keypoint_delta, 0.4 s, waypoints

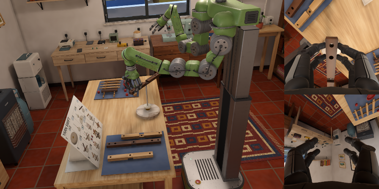R 69 565 2105, -57 69 45, -62 0 -79, 70, tips 18 -43 147, 18 43 146, -18 43 146, -18 -43 147. L -111 770 1422, 3 100 2, -80 1 60, 23, tips 18 19 146, 18 -20 146, -18 -20 146, -18 19 146. Base. Camera 1032, -4 50 87, 100 7 0

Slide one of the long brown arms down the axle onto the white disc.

R500500500497500497503500504t500501500i500500500m500500500r500500500 L500620500513500491489500509t500476489i500536482m500536481r500465481
